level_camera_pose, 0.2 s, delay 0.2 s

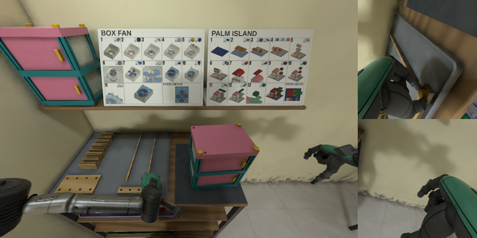R 504 421 254, -7 100 2, 27 0 96, 49, tips 15 3 125, 15 90 125, 6 43 74, -10 40 66, -21 39 60. L -139 594 247, -49 87 10, -20 0 -98, 6, tips 15 -31 124, 15 -60 125, 6 -44 69, -10 -41 61, -21 -40 55. Base. Head -6 36. Camera 1422, 0 61 79, 100 0 0
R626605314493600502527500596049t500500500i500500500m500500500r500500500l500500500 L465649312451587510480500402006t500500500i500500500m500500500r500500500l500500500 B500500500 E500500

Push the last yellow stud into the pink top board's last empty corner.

R626605314493600502527500596048 L465647312451587510480500402000t500495499i500505499
